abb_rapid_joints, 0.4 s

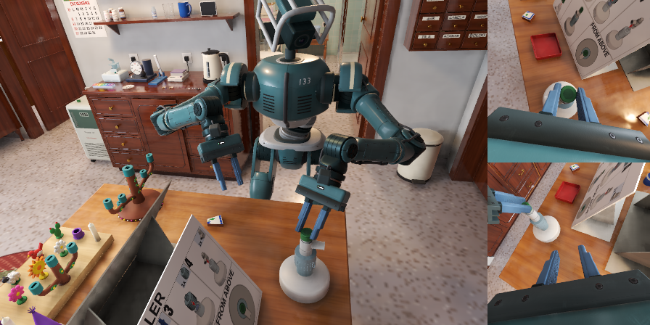R joints 81 35 -61 99 -108 79 22, 562 -86 253, 48 38 -79, 61 -79 -1, 35. L joints 71 30 -56 85 -122 75 19, 639 116 195, 56 -29 -77, -45 -89 0, 29. Torso joints 355. Base. Camera 1144 131 723, -80 -25 -55, -25 97 -7
T_ROB_R: MoveAbsJ [80.6,35.5,-61.2,99.2,-108.5,78.8,22.0], vmax, fine, tool0;
T_ROB_R: g_MoveTo 35.1;
T_ROB_L: MoveAbsJ [71.2,29.8,-56.1,85.4,-122.4,74.6,19.4], vmax, fine, tool0;
T_ROB_L: g_MoveTo 28.5;
Set_torso [354.6];
Set_base [0.0,0.0,0.0];

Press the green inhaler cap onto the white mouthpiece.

T_ROB_R: MoveAbsJ [80.5,35.3,-61.3,98.7,-108.5,78.7,21.7], vmax, fine, tool0;
T_ROB_L: MoveAbsJ [68.9,30.0,-56.9,85.2,-123.7,72.1,19.3], vmax, fine, tool0;
T_ROB_L: g_MoveTo 0.5;
